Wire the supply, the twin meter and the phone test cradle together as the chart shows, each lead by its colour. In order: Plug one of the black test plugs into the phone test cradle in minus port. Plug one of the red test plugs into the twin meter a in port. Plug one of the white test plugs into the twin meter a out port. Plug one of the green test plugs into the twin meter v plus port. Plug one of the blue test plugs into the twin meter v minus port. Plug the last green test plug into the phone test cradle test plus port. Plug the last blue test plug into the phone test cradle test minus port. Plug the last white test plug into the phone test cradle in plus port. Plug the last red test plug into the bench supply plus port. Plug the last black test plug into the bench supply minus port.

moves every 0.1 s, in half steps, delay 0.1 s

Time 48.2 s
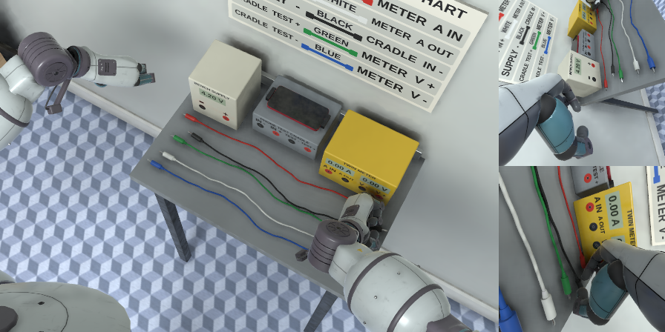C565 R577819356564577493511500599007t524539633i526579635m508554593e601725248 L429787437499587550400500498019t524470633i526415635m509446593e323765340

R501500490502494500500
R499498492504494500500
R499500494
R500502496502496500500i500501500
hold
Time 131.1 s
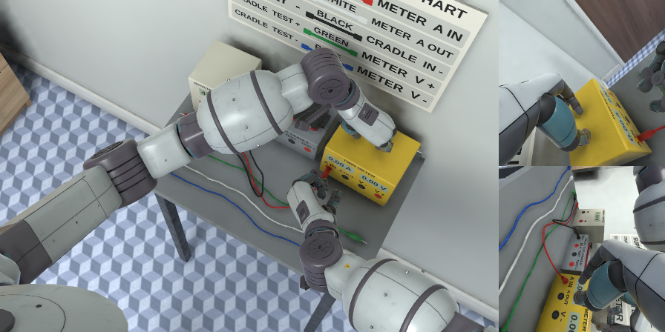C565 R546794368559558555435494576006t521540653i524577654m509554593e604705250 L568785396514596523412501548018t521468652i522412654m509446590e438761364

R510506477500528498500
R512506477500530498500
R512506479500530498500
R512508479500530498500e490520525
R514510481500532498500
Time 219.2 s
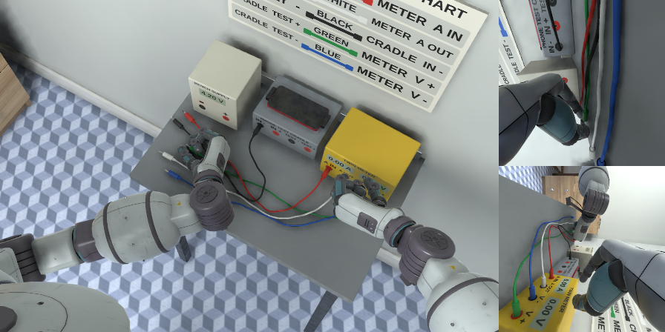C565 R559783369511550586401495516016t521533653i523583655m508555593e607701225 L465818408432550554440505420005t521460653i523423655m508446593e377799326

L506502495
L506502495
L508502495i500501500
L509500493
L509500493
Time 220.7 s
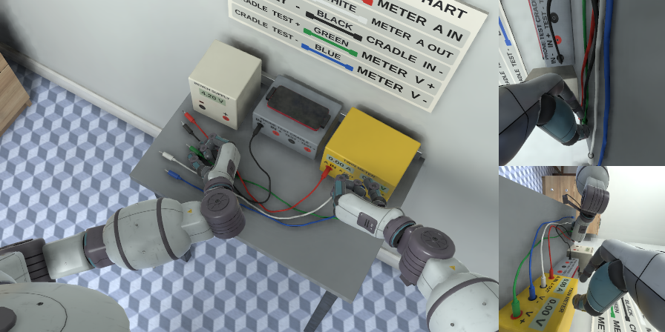C565 R559783369511550586401495516016t521533653i523583655m508555593e607701225 L471818404432550554440505420006t521460653i524423654m508446593e382801325

L500508500
L500512500500500500500
L500500500t501500500
Li500501499
hold
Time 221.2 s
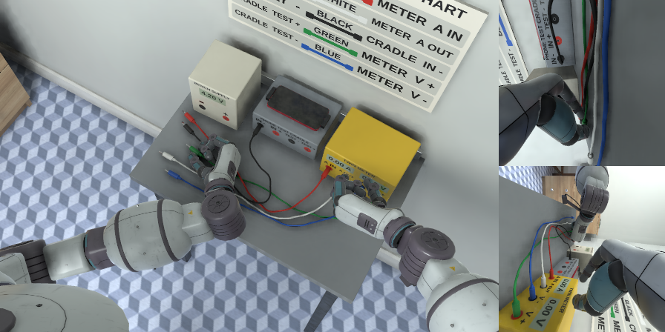C565 R559783369511550586401495516016t521533653i523583655m508555593e607702225 L471818403432550554440506420006t521460653i523423655m508446593e382801324

hold
Li500501500
hold
hold
hold
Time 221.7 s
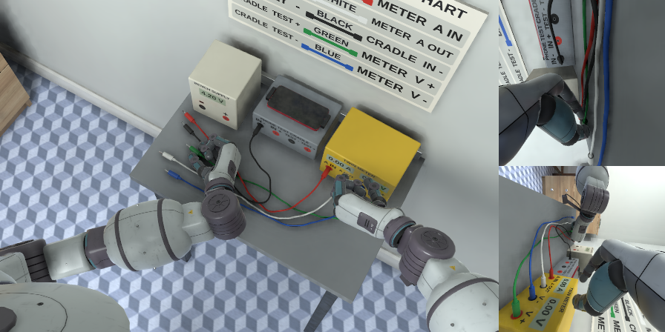C565 R559783369511550586401495516016t521533653i523583655m508555593e607701225 L471818403432550554440506420005t521460653i523423655m508446593e382801324

L500504500
L500506500
hold
Lt501497500i501503500
L498506500t501494500i501506500
hold
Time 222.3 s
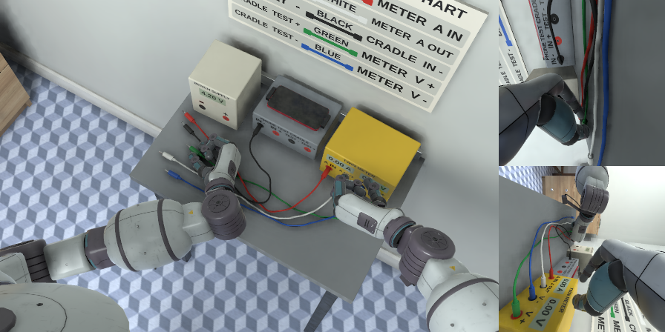C565 R559783369511550586401495516016t521533653i523583655m508555593e607701225 L471818403432550555440506420003t521458654i523424656m508446593e382801324

L498508500t501494499i501508499
Lt501495500i501503499
L498506500t501495500
Lt501498499i502509498m500500499
Lt501495498i502513497m500500496
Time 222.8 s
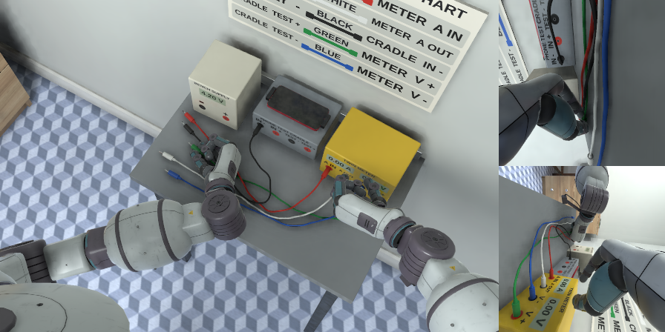C565 R559783369511550586401495516016t521533653i523583655m508555593e607702225 L471818403432549555440506420000t521453654i523424656m508446593e382801324

Lt501494498i502514497
Lt501494498m500500496
Lm500500496
L500500500500500500500t501493498m500500496
L498498500498500500500m500500496
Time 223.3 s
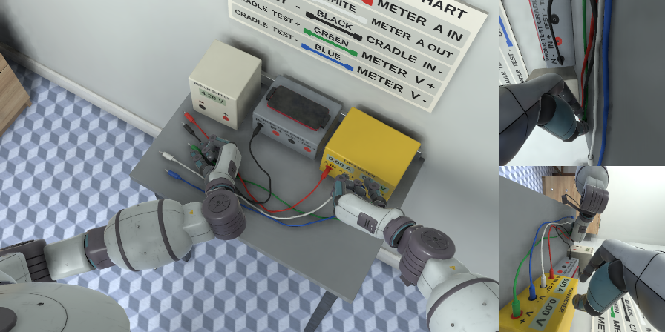C565 R559783369511550586401495516016t521533653i523583655m508555593e607702225 L471818404433549555440507420000t521453653i524427656m508445586e382801324

L496494500
L496488500t501493498m500500496
L498488500t501495499i501508498
Lt501496499i501507498m500500499
L500498500m500500502
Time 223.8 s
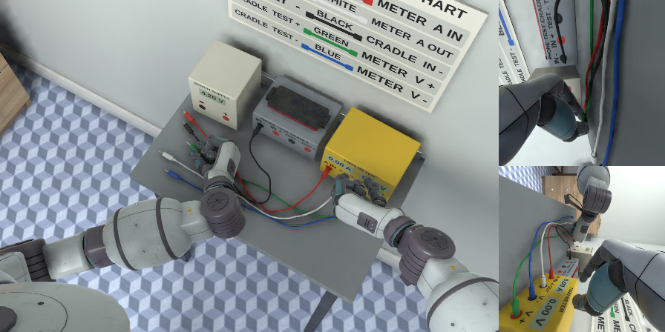C565 R559783369511550586401495516016t521533653i523583655m508555593e607701225 L471816403433550554440506420000t521455654i524428656m508445581e382801325

hold
Lm500500502
Lt500493498i501508498
Lt501492498m500500499
L498498496i502509497
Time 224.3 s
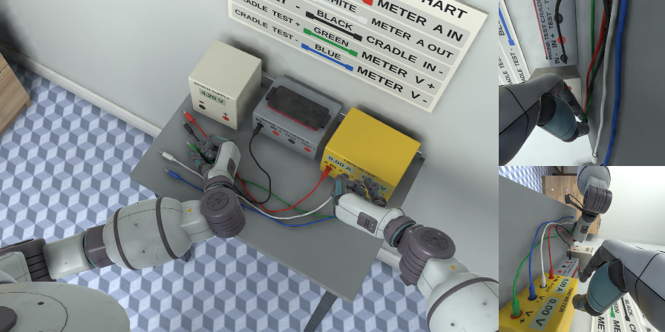C565 R559783370511550586401495516016t521533653i523583655m508555593e607701225 L471816403432550554440506420000t521455654i524429656m508445584e382801325

L495488488500498502500m500500498
L494478480500496502500
L494474477500496500500m500499498
L493478475500496500500
L495478474500496500500
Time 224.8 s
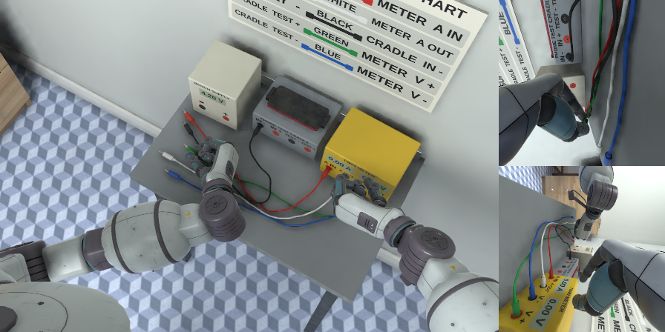C565 R559783369511550586401495516016t521533653i523583655m508555593e607701225 L469811398431550553442506419000t521455654i525429656m508444581e382802323

L495478472
L497476468500504502500
L496478462500512502500e476498498
L498476456500516500500
L499474454500516500500t502491497
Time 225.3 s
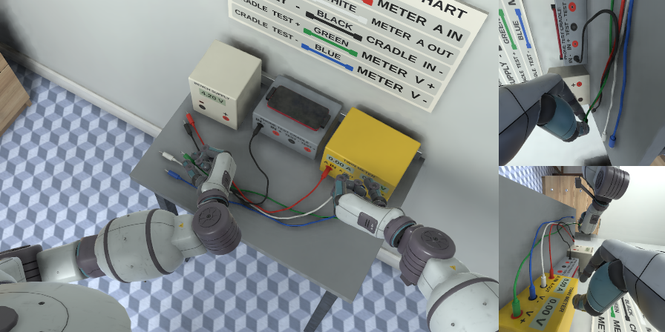C565 R559783370511550586401495516016t521533653i523583655m508555593e607702225 L469804389435549557437505423000t521455654i525429656m508444581e378802321

L503474451500516500500t501492498
L510478455498518500500t501491497i501510497m500500499
L514484460498518502500t501492498i501509498
L519488470500520502500t501491497i501510497e485494508
L524492476500524500500t501493498i501509497
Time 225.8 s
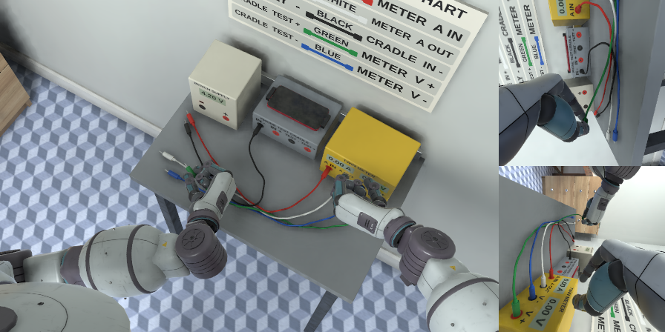C565 R559783369511550586401495516016t521533653i523583655m508555593e607701225 L472799378445549568424505435000t521455653i524429656m508444580e373802320

L526494479500526500500t501491498
L528496479500528500500t502490497i502510497m500500499
L528498479500530500500t502488497i502511497
L528498479500532500500t502487496i502513496
L530498479498532498500t502486496i502515495
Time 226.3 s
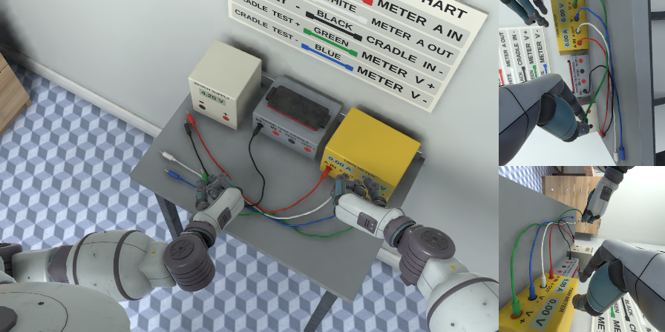C565 R559783369511550586401495516016t521533653i523583655m508555593e607702225 L481798373465549580410505457000t521454654i524429656m509444579e367799323

L530498479498532498500t502486495e472480525
L532500479500532500500
L532502479500532500500
L534502483498532498500i503515495
L539502490498532498500
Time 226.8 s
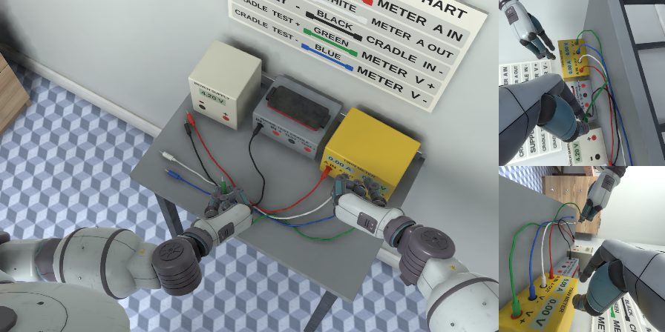C565 R559783369511550586401495516016t521533653i523583655m508555593e607702225 L490798368489549586401504485000t521454653i524429656m509444579e361794329

L544504500500532500500e490472543
L551508509500530500500
L558512518498530498500
L559514524498530498500
L557512529500530500500
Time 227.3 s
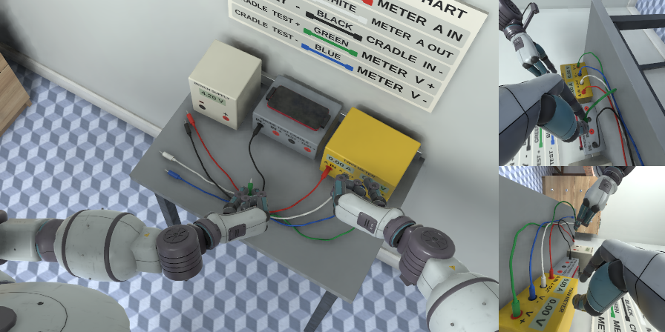C565 R559783370511550586401495516016t521533653i523583655m508555593e607701225 L505800370512549586401505512000t521454653i525429656m509444579e361788340

L551514531500528500500
L547514532498528498500
L541514530498524498500
L537512531498522500500
L533512527498518500500e510464545
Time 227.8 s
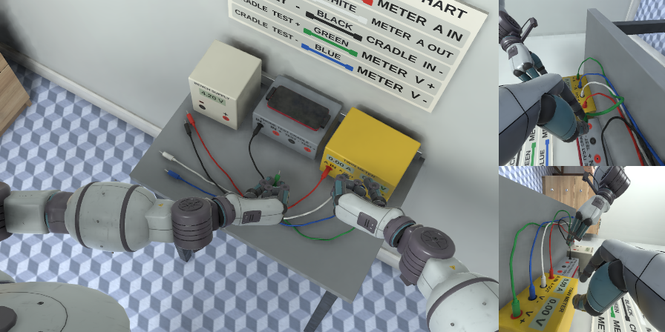C565 R559783370511550586401495516016t521533653i523583655m508555593e607701225 L518804377531550581406504534000t521454653i525429656m509444579e364780352

L531510529498516498500
L529514527498516500500
L527514529500514500500
L525512530500512500500
L521512530498510500500t503487496
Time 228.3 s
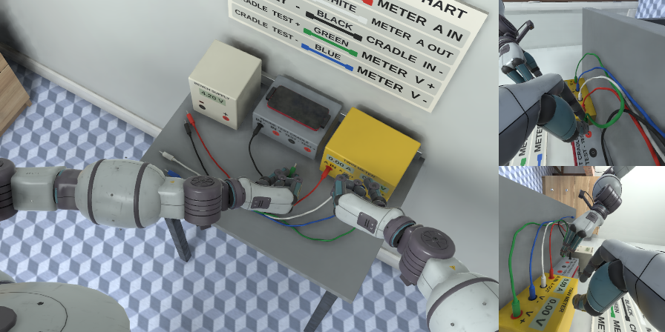C565 R559783370511550586401495516016t521533653i523583655m508555593e607701225 L526807384541550576411504545000t521454653i525429656m509444579e368773360

L519510530498508500500
L517512528t503490497i501512496m500500499
L517510528500502500500t502494498i500508497
L514508525m500500501
L507504513500502500500
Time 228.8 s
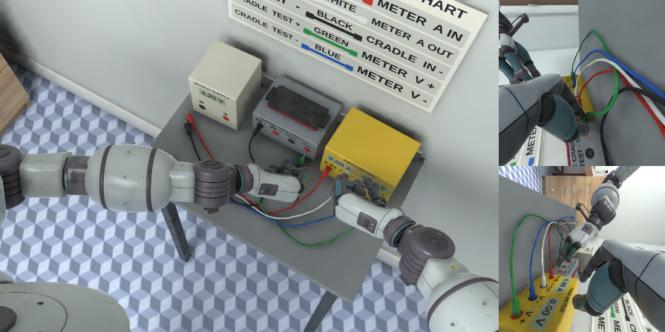C565 R559783370511550586401495516016t521533653i523583655m508555593e607701225 L531810392544550575413505549000t522455653i524430655m509444579e372770365

Lt501492498i501507498m500500502
L498500500
hold
hold
L502496502500496500500
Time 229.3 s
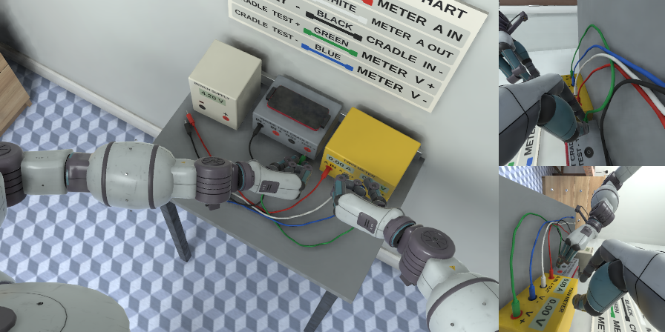C565 R559783369511550586401495516016t521533653i523583655m508555593e607701225 L531810392545550574413505549000t522455653i524429656m509444580e372769365

L502494502500492500500
L502496502500492500500
L502496502500494500500
L504496504500496500500
hold
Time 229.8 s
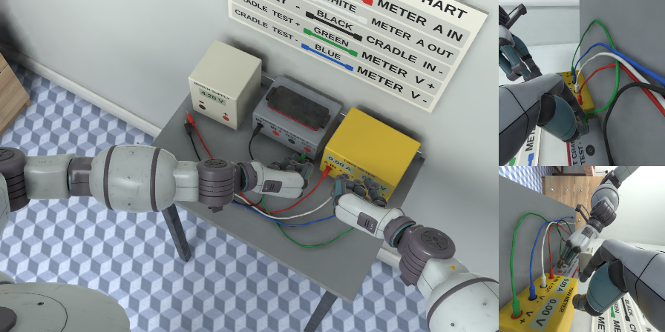C565 R559783369511550586401495516016t521533653i523583655m508555593e607701225 L532809393541550576411505544000t522455653i524429656m509444580e374772363

L502502504
L502500504
L502500504
L502500504
hold
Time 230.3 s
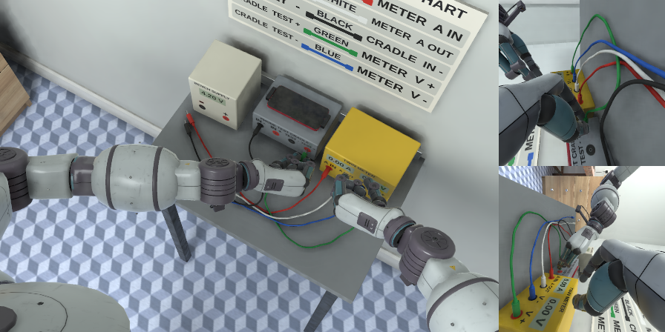C565 R559783369511550586401495516016t521533653i523583655m508555593e607701225 L532809394540550576410505544000t522455653i524429656m509444580e375771364

L502500504
L502500504
L503500506i502509497
L503500506t501491498i502510497
Lt501490498i502511497m500500499
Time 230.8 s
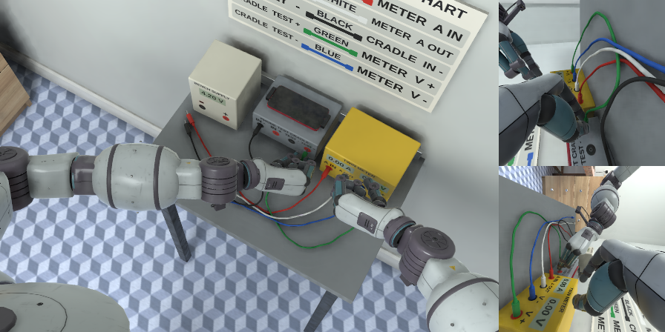C565 R559783369511550586401495516016t521533653i523583655m508555593e607701225 L533809395540550576410505544000t522455653i525430655m509444580e375771364

L500500500t501488496i502512496
Lt501487496i502513496
Lm500500499
Lt501488496
hold
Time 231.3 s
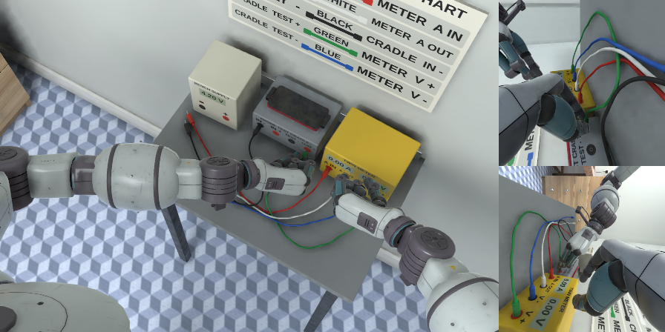C565 R559783369511550586401495516016t521533653i523583655m508555593e607701225 L533809395540550576410505544000t522454653i525430656m509444579e375771364

hold
Lt501489497i501512496
L500502502t501491498i501510497
L502500504
L503500508t501489497i501511497
L505500510t501487496i502513496
Lt501485495i502515495
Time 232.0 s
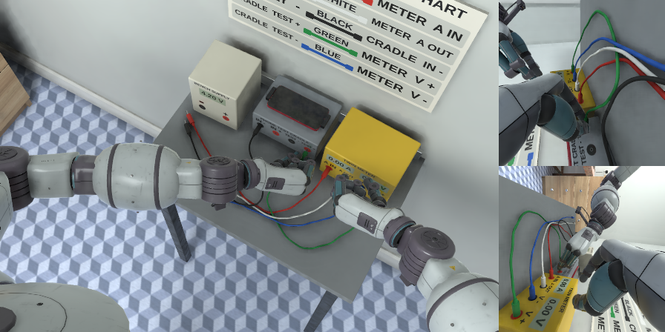C565 R559783369511550586401495516016t521533653i523583655m508555593e607701225 L533809395540550576410505544000t522454654i524430656m509444579e375771364

L503500508t502484494i503516494
L503500510t502482494i503518493
L503502510t501481494i503518493
L503502510t501481493
L503502512
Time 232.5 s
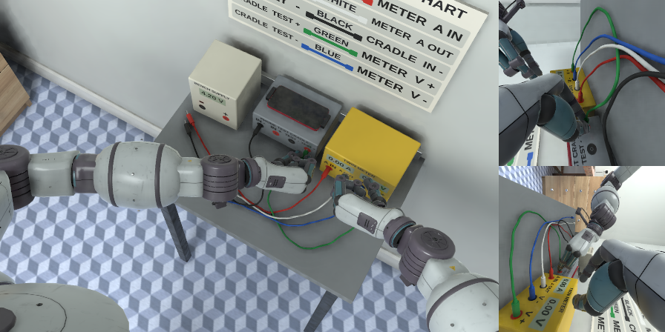C565 R559783369511550586401495516016t521533653i523583655m508555593e607701225 L533809396540550576410505544000t522454654i524431655m509444579e376771365

L505502512
L503508508t502490497i502512495
L503506510t502495499i501507498m500500501
L503506512t501500500i500502499m500501503
L503506512m500501505
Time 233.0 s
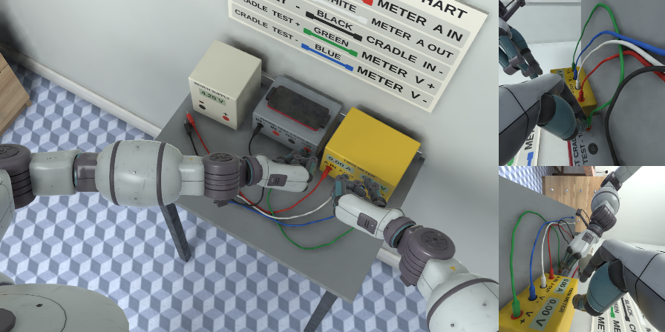C565 R559783369511550586401495516016t521533653i523583655m508555593e607702225 L534808397540550576410505544000t520448651i525435654m509444579e377770365

L503506510t502499500m500501505
Lm500500504
L501506510
hold
Lm500500501
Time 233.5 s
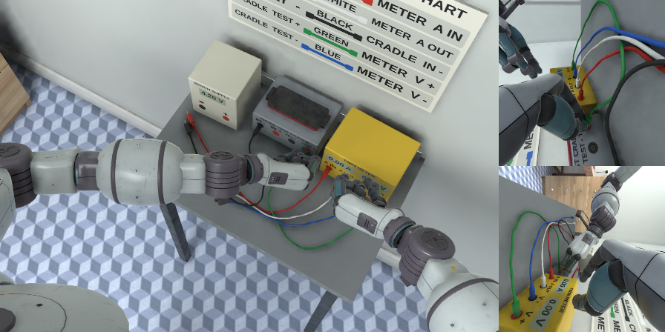C565 R559783369511550586401495516016t521533653i523583655m508555593e607701225 L535808398541550576410505544000t520448652i525434654m509445586e377770366

hold
hold
L500502502
hold
hold
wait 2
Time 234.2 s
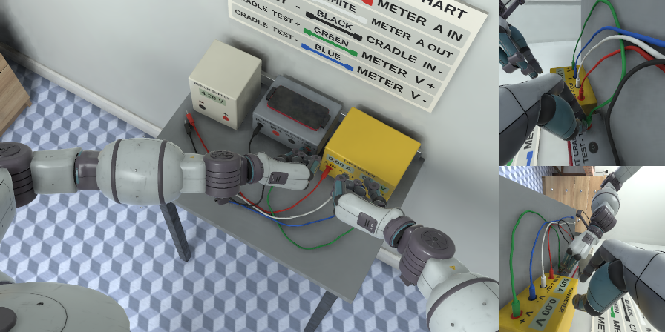C565 R559783369511550586401495516016t521533653i523583655m508555593e607701225 L535808398540550576410505544000t520448652i525434654m509445586e377770366

L500500500
hold
hold
hold
L500500500
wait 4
Lt501502500i500499500m500500502
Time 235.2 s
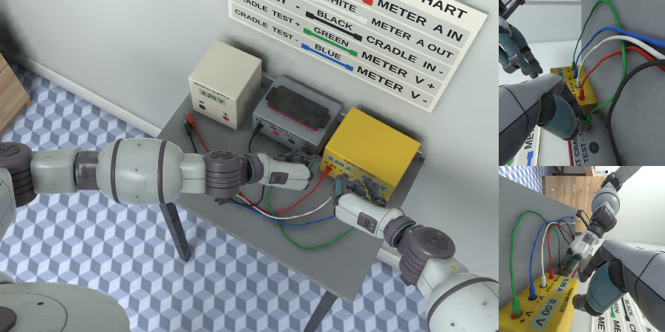C565 R559783369511550586401495516016t521533653i523583655m508555593e607701225 L535808397540550577410505544000t520449652i525434654m509445587e377770366

Lt501508501i499494501m500500504
Lt501511501i499490501m500500506
Lt501510501i499491501
hold
hold
hold
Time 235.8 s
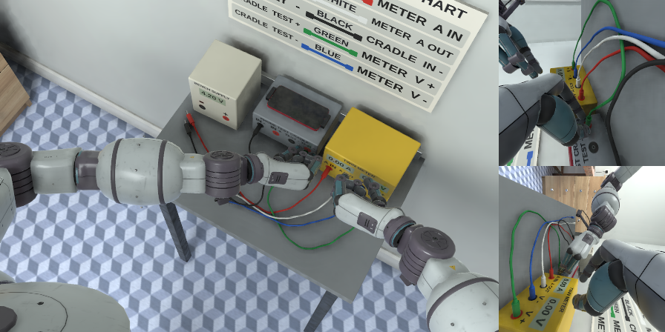C565 R559783370511550586401495516016t521533653i523583655m508555593e607701225 L535808398540550577410505544005t521460653i524424655m509445593e377770366

hold
L500506502498502500500
L498512504498506500500
L496514502496508502500
L492514497494508503500
L491510495496508502500
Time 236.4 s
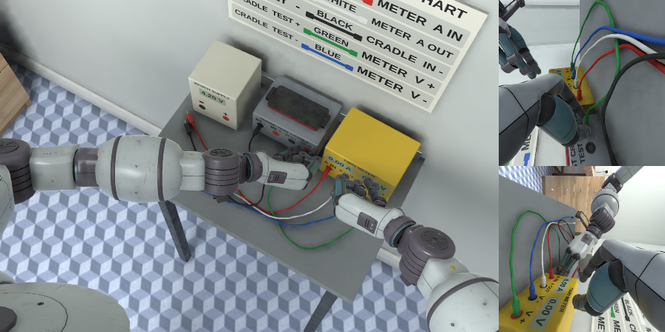C565 R559783370511550586401495516016t521533653i523583655m508555593e607701225 L534810398543552574412505548006t521461653i524424655m509445593e376766368

L494508497496508502500
L498504498
hold
hold
Lt500499500i500502500
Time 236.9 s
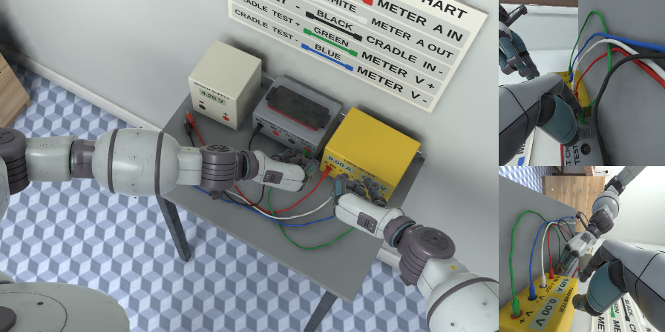C565 R559783369511550586401495516016t521533653i523583655m508555593e607701225 L533811397545554571414505551006t521461653i524424655m509445593e375764370

Lt500495500i500505500
Li501505500
Lt500496500i501506500
Lt500501500i500502500
Lt501494498i501507497m500500498
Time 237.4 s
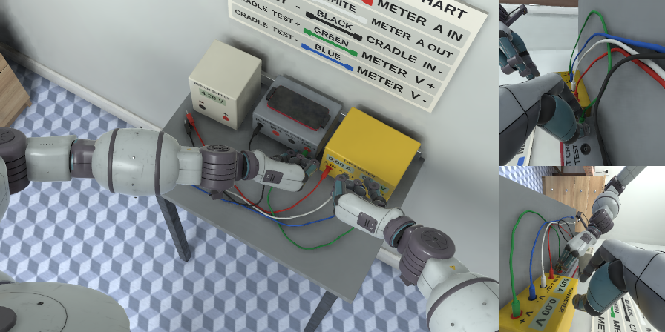C565 R559783369511550586401495516016t521533653i523583655m508555593e607701225 L533811397545554571414505551000t521457653i524429656m509445593e375763370

Lt501488496i502512495m500501496
Lt502484495i503515494
Lm500500496
Lt502485495i502515494m500500496
Lt502485495i502516494m500500496
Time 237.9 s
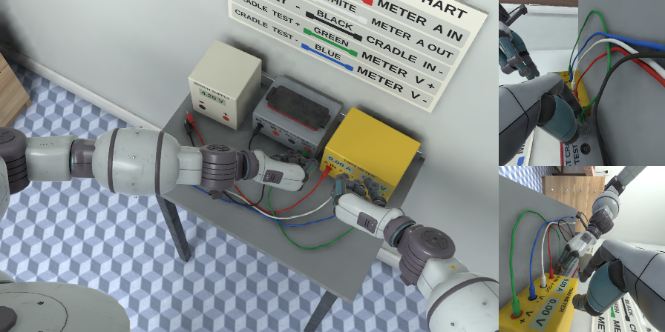C565 R559783370511550586401495516016t521533653i523583655m508555593e607701225 L533811397545554571414505551000t521455652i525430654m509446587e375763370

Lm500500496
Lm500500496
hold
Lm500500496
L500500498
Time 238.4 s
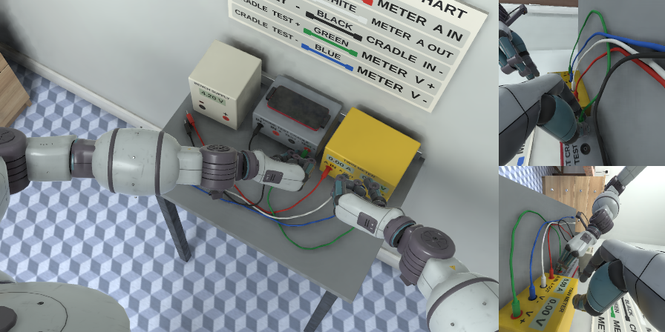C565 R559783370511550586401495516016t521533653i523583655m508555593e607701225 L533811397545554571414505551000t521455652i524430654m509446581e375763370

L502500496
Lm500498499
Lt503484495
Li503516494
hold
L500500498
L502500500
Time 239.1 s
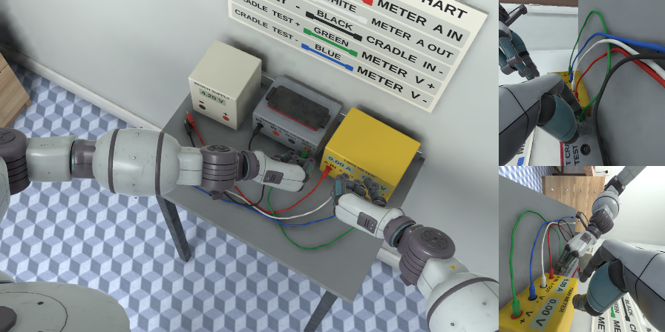C565 R559783370511550586401495516016t521533653i523583655m508555593e607701225 L533811397545554571414505551000t522455652i525430654m509444579e375764370

hold
L502498502
L502498504
L505500506
L505500506
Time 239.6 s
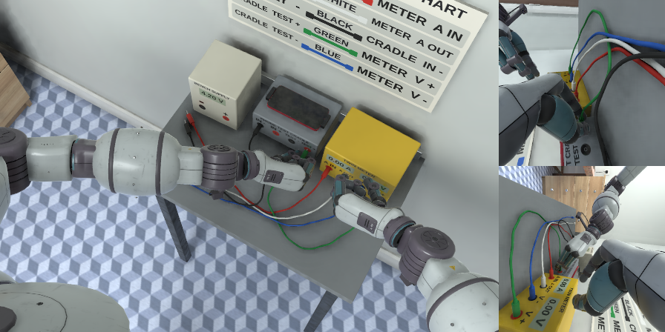C565 R559783369511550586401495516016t521533653i523583655m508555593e607701225 L534811397545554571414505551000t522455652i525431654m509444579e376763371

L505500508
L505500508
L505500510
L507500509
L507500511
